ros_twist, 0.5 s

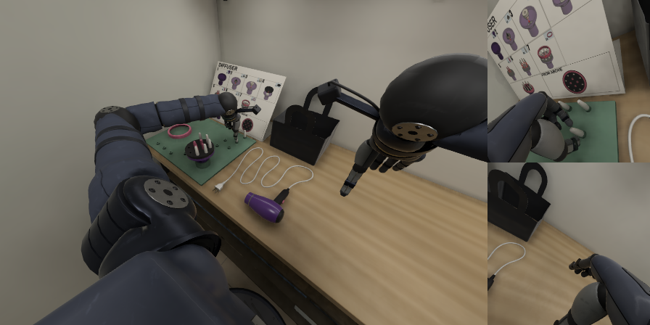R 435 76 235, 0 0 -100, 100 0 0, 96, tips 15 -12 123, 21 106 124, 4 106 125, -13 107 122, -28 104 102. L 489 562 58, 0 0 -100, -71 -71 0, 8, tips 15 -30 125, 15 -64 125, 6 -43 74, -10 -40 66, -21 -39 60. Base. Head 49 44. Camera 104 62 494, 47 54 -70, 76 -65 0

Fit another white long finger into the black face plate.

right_twist: {linear: {x: 0.000, y: 0.000, z: 0.000}, angular: {x: 0.00, y: 0.00, z: 0.00}}
right_gripper: {position: 0.096}
right_thumb: {thumb_x: 0.000, thumb_y: 0.000, thumb_z: 0.000}
right_index: {index_x: 0.000, index_y: 0.000, index_z: 0.000}
right_middle: {middle_x: 0.000, middle_y: 0.000, middle_z: 0.000}
right_ring: {ring_x: 0.000, ring_y: 0.000, ring_z: 0.000}
right_little: {little_x: 0.000, little_y: 0.000, little_z: 0.000}
left_twist: {linear: {x: -0.002, y: 0.001, z: -0.008}, angular: {x: 0.00, y: 0.00, z: 0.00}}
left_gripper: {position: 0.008}
left_thumb: {thumb_x: 0.000, thumb_y: 0.000, thumb_z: 0.000}
left_index: {index_x: 0.000, index_y: 0.000, index_z: 0.000}
left_middle: {middle_x: 0.000, middle_y: 0.000, middle_z: 0.000}
left_ring: {ring_x: 0.000, ring_y: 0.000, ring_z: 0.000}
left_little: {little_x: 0.000, little_y: 0.000, little_z: 0.000}
cmd_vel: {linear: {x: 0.000, y: 0.000}, angular: {z: 0.000}}
head: {pan: 0.00, tilt: 0.00}
